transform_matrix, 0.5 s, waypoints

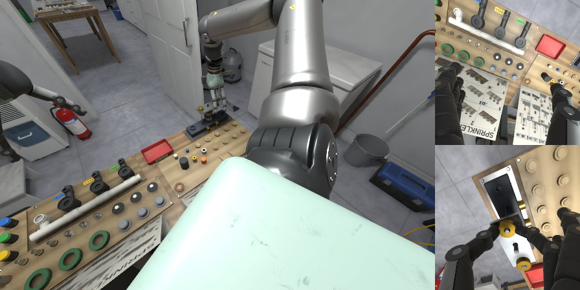R 464 -614 141, 0 0 -100, -80 60 0, 21, tips 0 -21 145, 23 78 145, 0 18 146, -23 78 145. L 557 -67 363, 0 0 -100, 0 -100 0, 126, tips 0 76 145, 23 -74 147, 0 -74 147, -23 -74 147. Camera 96 -67 623, 33 -52 -79, -84 -54 0
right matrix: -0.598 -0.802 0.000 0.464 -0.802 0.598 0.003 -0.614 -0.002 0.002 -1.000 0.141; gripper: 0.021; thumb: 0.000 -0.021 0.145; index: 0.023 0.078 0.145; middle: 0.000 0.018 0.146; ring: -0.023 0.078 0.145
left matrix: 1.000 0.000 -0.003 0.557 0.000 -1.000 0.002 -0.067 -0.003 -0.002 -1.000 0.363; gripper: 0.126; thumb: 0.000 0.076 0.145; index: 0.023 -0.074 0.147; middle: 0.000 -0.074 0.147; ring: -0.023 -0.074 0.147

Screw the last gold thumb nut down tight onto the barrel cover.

right matrix: -0.688 -0.726 0.000 0.464 -0.726 0.688 0.004 -0.613 -0.003 0.003 -1.000 0.141; gripper: 0.006; thumb: 0.000 -0.012 0.142; middle: 0.000 0.005 0.141
left matrix: 1.000 -0.001 -0.003 0.557 -0.001 -1.000 0.003 -0.067 -0.003 -0.003 -1.000 0.363
